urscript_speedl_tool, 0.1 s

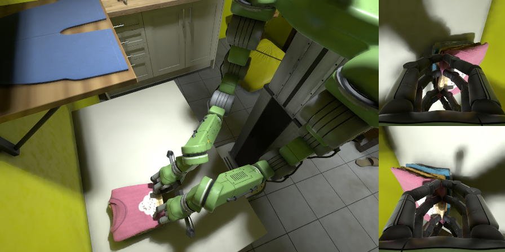R -104 719 178, -53 83 -21, 80 56 21, 0, tips 18 -9 145, 18 8 144, -18 8 144, -18 -8 144. L -75 718 78, -55 82 -12, -78 -57 -27, 0, tips 18 9 145, 18 -6 143, -18 -8 144, -18 9 145. Base. Camera 792, 2 84 55, 100 -2 0

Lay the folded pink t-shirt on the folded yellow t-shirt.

speedl(in_tool([0.000, 0.000, 0.000, 0.00, 0.00, 0.00]), a=5) # right
rq_move(148) # right
set_thumb([0.000, -0.157, 0.023]) # right
set_index([0.000, 0.199, 0.034]) # right
set_middle([0.000, 0.193, 0.034]) # right
set_ring([0.000, -0.196, 0.034]) # right
speedl(in_tool([0.000, 0.000, 0.000, 0.00, 0.00, 0.00]), a=5) # left
rq_move(147) # left
set_thumb([0.000, 0.161, 0.018]) # left
set_index([0.000, -0.194, 0.030]) # left
set_middle([0.000, -0.197, 0.030]) # left
set_ring([0.000, 0.199, 0.030]) # left
set_base([0.000, 0.000, 0.00])
